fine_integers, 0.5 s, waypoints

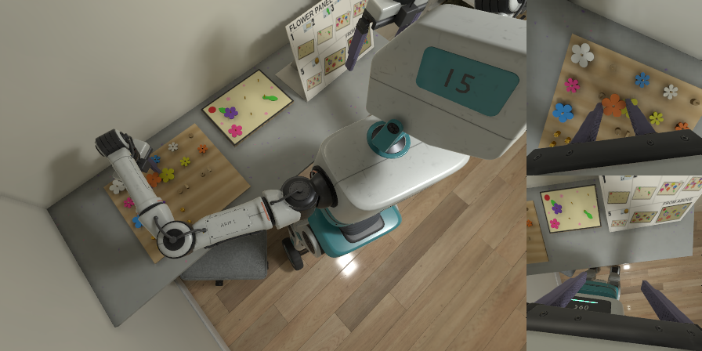R 290 -93 373, 0 0 -100, 0 -100 0, 128. L 375 618 60, 0 1 -100, 72 -70 0, 53. Base. Camera -86 390 930, 33 -13 -94, -43 -90 -2
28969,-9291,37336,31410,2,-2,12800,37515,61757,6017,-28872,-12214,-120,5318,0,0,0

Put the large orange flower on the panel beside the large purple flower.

28971,-9297,37336,31415,2,0,12800,42410,43877,6207,-30666,-6748,6,4417,2,2,0
